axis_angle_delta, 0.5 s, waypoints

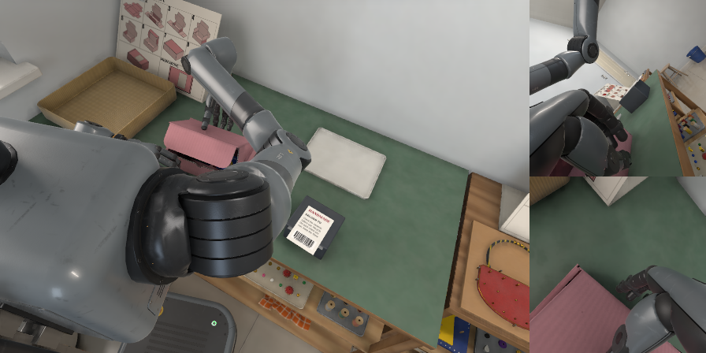R 565 -34 104, -64 9 -77, 76 -11 -64, 96, tips 17 -15 121, 29 107 123, 6 107 125, -18 107 121. L 383 37 68, 14 -58 -80, 14 81 -57, 12, tips 17 -32 124, 25 -60 124, 6 -60 124, -14 -60 121. Base. Camera -66 -271 773, 58 6 -81, 19 -98 7

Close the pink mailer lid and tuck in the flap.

right position: 0.0 -0.1 -0.2; rotation: -0.13 -0.99 0.00 1.3; thumb: 0.1 -0.1 -0.1; index: 0.0 0.0 0.0; middle: 0.0 0.0 0.0; ring: 0.0 0.0 0.0
left position: 1.8 -2.0 4.4; rotation: -0.54 0.51 -0.67 0.3; gripper: 1.0; thumb: 0.0 -0.1 -0.1; index: 0.0 0.0 0.0; middle: 0.0 0.1 -0.1; ring: 0.0 0.0 0.0
base: 0.0 0.0 0.0
